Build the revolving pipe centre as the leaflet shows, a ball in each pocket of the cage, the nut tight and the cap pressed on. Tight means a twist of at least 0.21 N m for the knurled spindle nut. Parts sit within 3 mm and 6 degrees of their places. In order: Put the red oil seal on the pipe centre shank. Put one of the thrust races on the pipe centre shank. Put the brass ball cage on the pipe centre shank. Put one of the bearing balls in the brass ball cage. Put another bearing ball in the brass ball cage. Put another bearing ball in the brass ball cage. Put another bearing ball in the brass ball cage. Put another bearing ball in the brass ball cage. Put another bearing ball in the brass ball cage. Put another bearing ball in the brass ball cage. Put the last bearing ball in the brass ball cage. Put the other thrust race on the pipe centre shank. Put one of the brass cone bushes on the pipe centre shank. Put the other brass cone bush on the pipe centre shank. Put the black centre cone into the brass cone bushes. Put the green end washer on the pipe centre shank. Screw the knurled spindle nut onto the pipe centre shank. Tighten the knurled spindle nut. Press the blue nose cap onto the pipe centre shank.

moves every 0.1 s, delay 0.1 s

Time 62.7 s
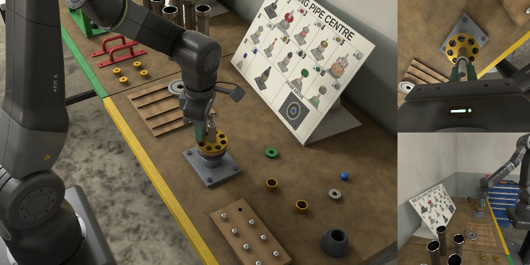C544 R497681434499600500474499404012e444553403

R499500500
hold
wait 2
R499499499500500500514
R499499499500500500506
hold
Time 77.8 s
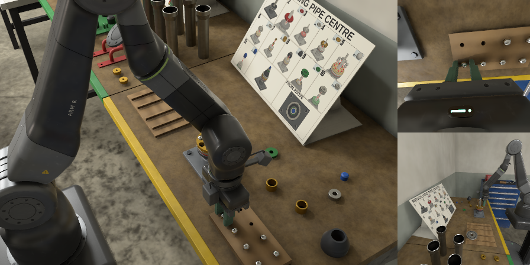C544 R509699388499600499550500413025e466559390

R500500500
hold
hold
hold
hold
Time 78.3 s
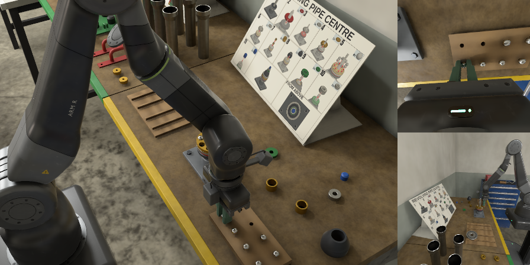C544 R509699388499600499550500413012e466559390

hold
R500494500500500499504
R500488500
R498481502500500500500
R496476505
R494476510
R492479514
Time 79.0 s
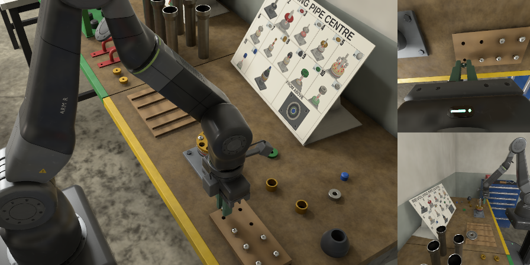C544 R509690390500600499549499413012e456554389

R492482518
R492483519
R491485520
R490488521
R490490522
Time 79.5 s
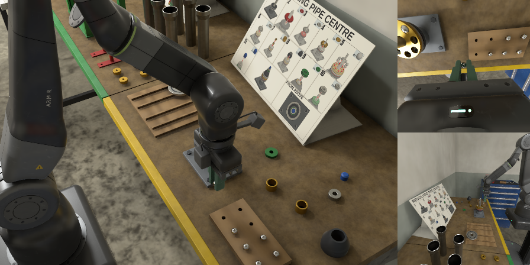C544 R505681399500600499550499413012e447551389

R489492523
R489494524
R489496524
R488497523
R487498523
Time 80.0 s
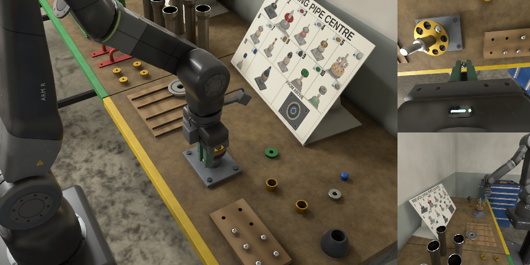C544 R499677412500600499549499413012e441549392

R488499523
R492500522
R501501522
R508502520
R508505514
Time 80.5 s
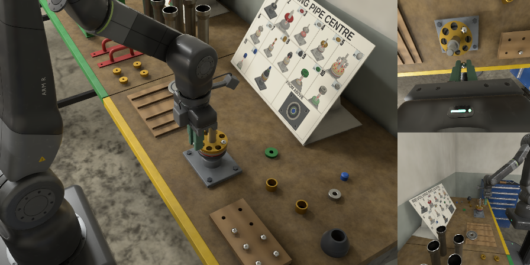C544 R494677424500600499550499413012e440550396

R505508507
R502507502
hold
R500500499
hold
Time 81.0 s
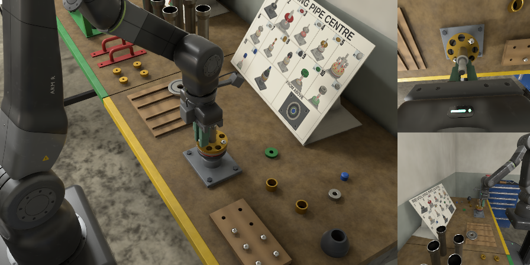C544 R497680428500600499550499413012e443552400

hold
hold
R500501500
R500502500
hold
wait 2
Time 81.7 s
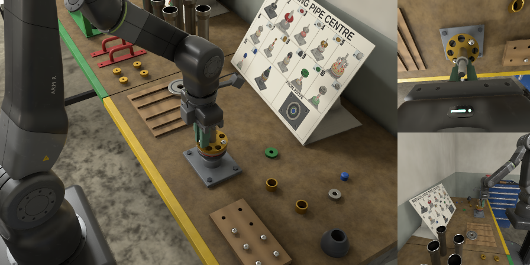C544 R497681428499600499550499413012e444552401

R499499499500500500514
R499499499500500500506
hold
hold
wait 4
R498494499
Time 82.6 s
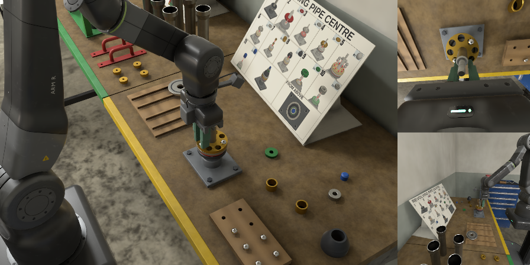C544 R497681428499600499550499413018e444552400

R496489497500500500505
R490490490
R487494482500500500504
R494497478
R503500477
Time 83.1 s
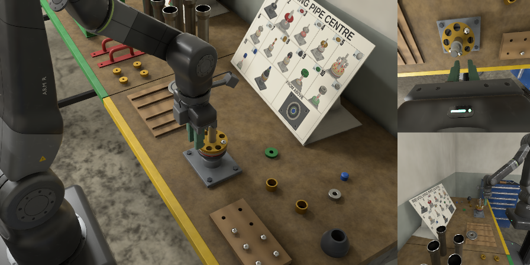C544 R493677423500600499550499413022e439550396

R511501477
R516501478
R517501478
R517501478
R517502478500500500505
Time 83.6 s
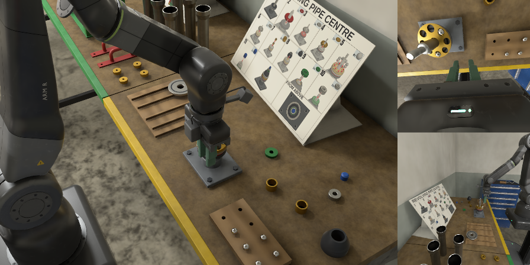C544 R501677411499600499550500413022e442550392

R516502477
R516502476
R516503477500500499503
R516504478
R517505478
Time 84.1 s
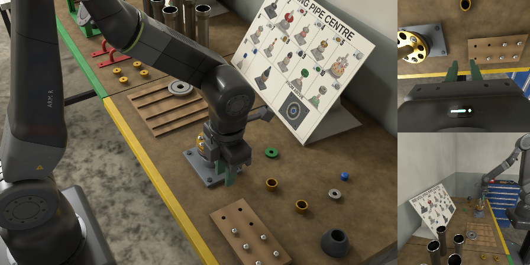C544 R512679397499600500550500413027e451552389

R516506478
R515506478499500500500
R516506479
R515508480
R515510480
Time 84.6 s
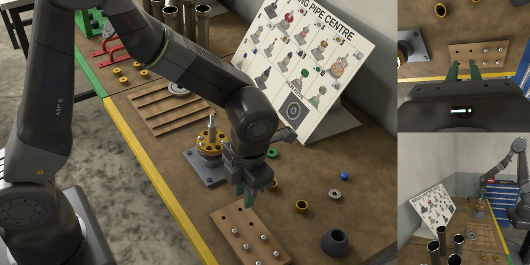C544 R520683387499600499550500413025e458555386

R514511479
R514513480
R513515482500500499504
R510519486
R506521490
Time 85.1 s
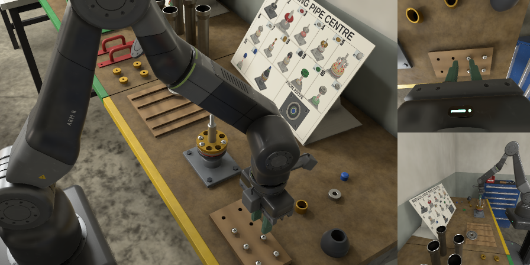C544 R528691376500600500550500413025e469560383

R503518496
R500514499500500500497
R498508500
R498504500
hold
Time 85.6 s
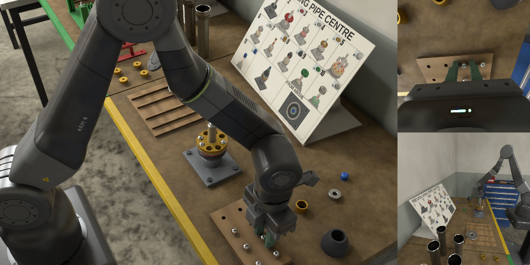C544 R530699375499600500550500413026e477565383

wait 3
R499500500500500500481
R498500500
hold
R498500500
hold
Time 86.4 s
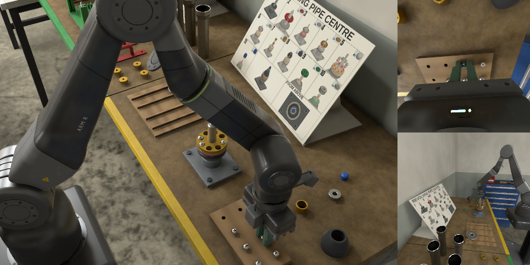C544 R530699374499600499550500413012e477565383

hold
hold
R499500500500500500504
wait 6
R499494500
R499488500
R498481503
R497478508
R495479514
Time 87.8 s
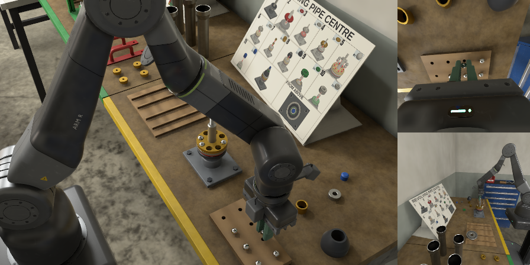C544 R529693375499600499550500413012e474562383

R494483520
R494486523
R495487523
R495487523
R495489523
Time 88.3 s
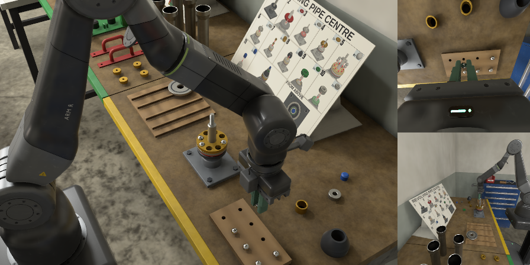C544 R527684386499600499550500413012e465558386

R495490524
R495490525
R495491525
R495493524
R495494524
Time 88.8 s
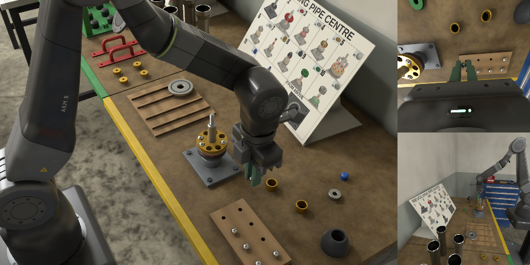C544 R524679400499600499550499413012e460556391

R495496526
R494497526
R494497525
R495497525
R495498526
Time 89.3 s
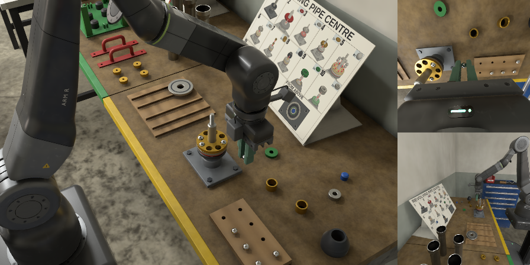C544 R521677415500600499550499413012e456556397

R495499526
R495498526
R495498526
R495498526
R493499524
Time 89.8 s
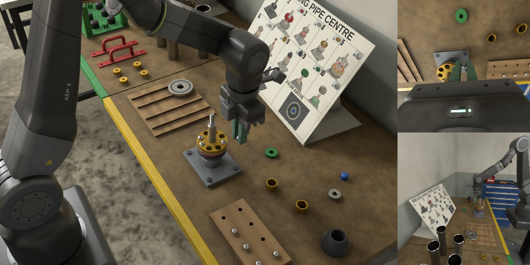C544 R519677429499600499550499413012e455557402

R489499520
R483499511
R478500503
R482504499
R490508498
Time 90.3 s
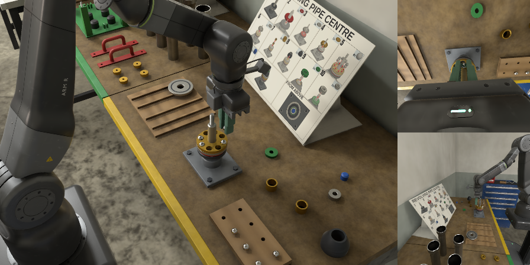C544 R511677436500600499550500413012e451556405

R496507499
R499503500
hold
R499500499
hold
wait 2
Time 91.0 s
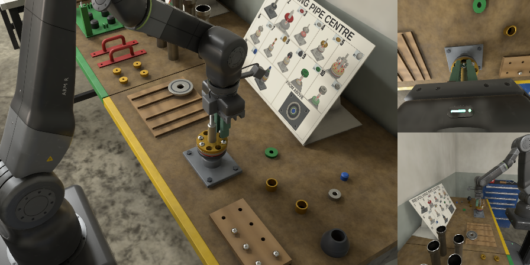C544 R509680436499600499550500413012e451556405

R500500499
R500501499
R499501499
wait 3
R500500500500500500515
R500500500500500500506
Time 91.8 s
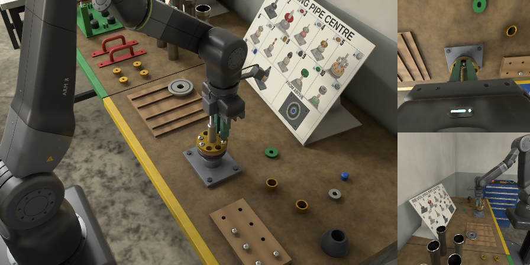C544 R509680435499600499550500413012e451556406

hold
R499499499
hold
hold
hold
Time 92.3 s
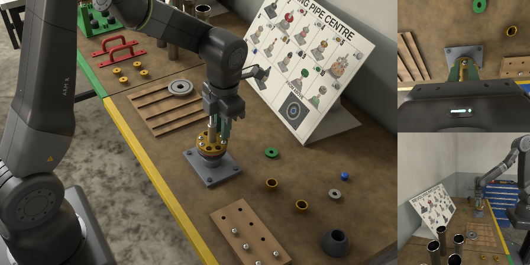C544 R509680436499600499550500413018e452556406

hold
R500493500
R504488502500500500503
R513490501
R521495498
R519498489
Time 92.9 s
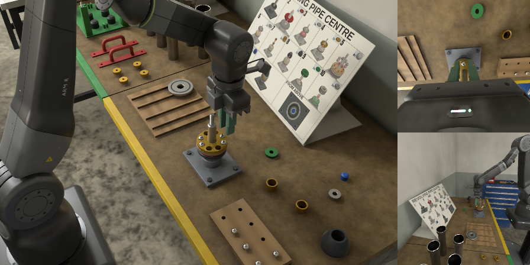C544 R513677436499600499550500413018e452556405

R512500479500499500500
R504500472500495499500
R499499470500492499500
R497499470500489500500
R497501470500487500503
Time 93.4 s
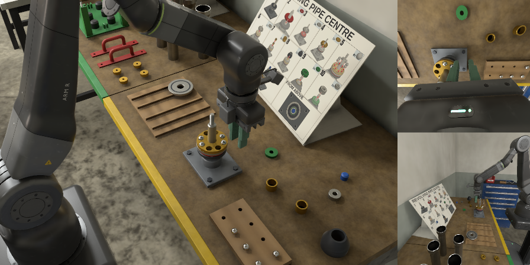C544 R518677422499600499559500419021e454555399

R497501470500486500500
R496501470500486500500
R496503471499486499500
R497504472499487499500
R496506472500487500500
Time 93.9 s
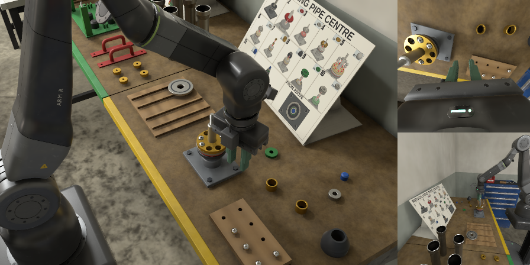C544 R517678407500600499577499436024e454554394

R497507471500487500500
R496508472500488500500
R497509473500488500505
R496510473499488500500
R496510474499489500500
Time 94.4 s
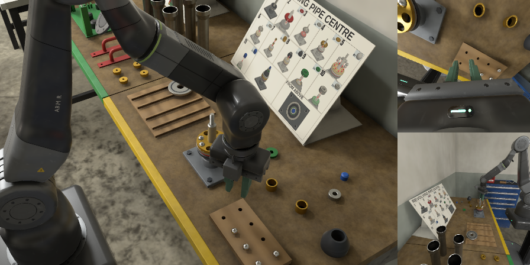C544 R516683392500600500590500456024e456554388

R496511474500490499500
R496515475500491499505
R497520481499493500497
R498523487499495500500
R499520493500497500500
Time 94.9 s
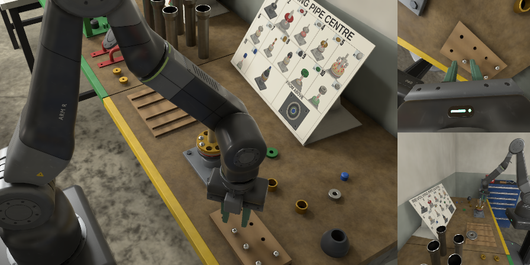C544 R515692379500600499596500472027e462556385

R499515498
R499509500
R499505500
hold
hold
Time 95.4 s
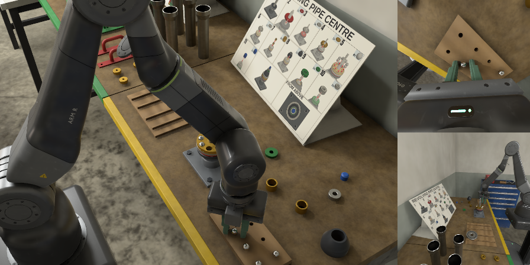C544 R515699378500600500597500474026e469560385

hold
hold
hold
R499499501
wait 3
R499500500500500500481
hold
hold
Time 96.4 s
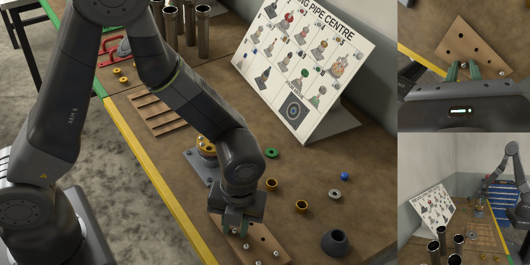C544 R515699378500600500596500474026e469560385

hold
R500499500
hold
hold
R499499500500500500504
hold
hold
R499500500
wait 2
R499494500
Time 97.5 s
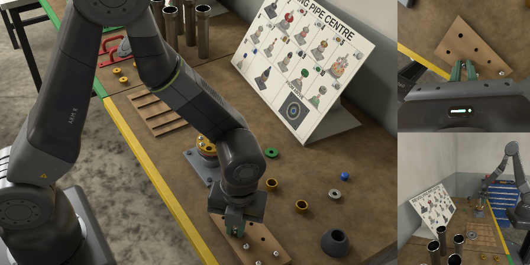C544 R515698378500600500596500474012e469560385

R499488500
R498482502
R497478505
R496479511
R495482516
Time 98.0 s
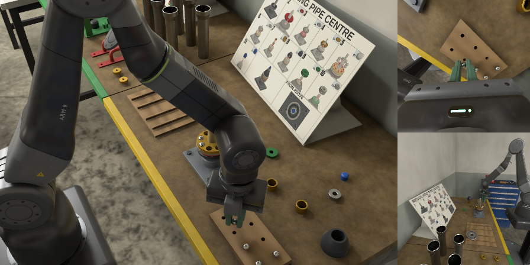C544 R514690380500600500596500474012e463556384

R495485519
R494487520
R493487521
R492487521
R492488521
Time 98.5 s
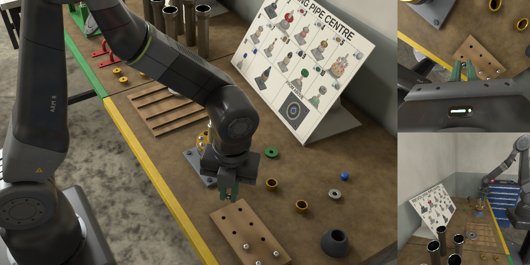C544 R511682391500600499596500474012e454553387

R492490521
R493493523
R493494524
R492496524
R492497524
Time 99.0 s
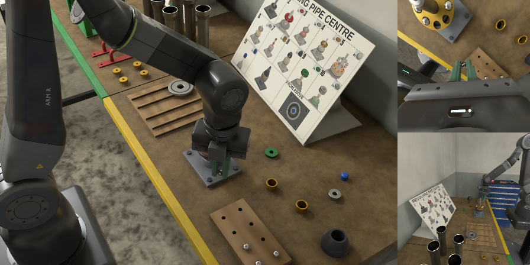C544 R506678404500600499596500474012e446551390

R492497523
R492497523
R493499524
R493500524
R494500524
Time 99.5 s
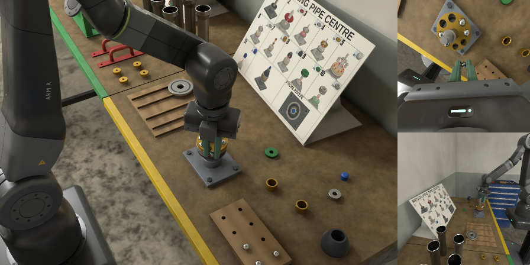C544 R502677418500600499596500474012e444551395

R495501523
R497505516
R499508508
R500506502
R500503499
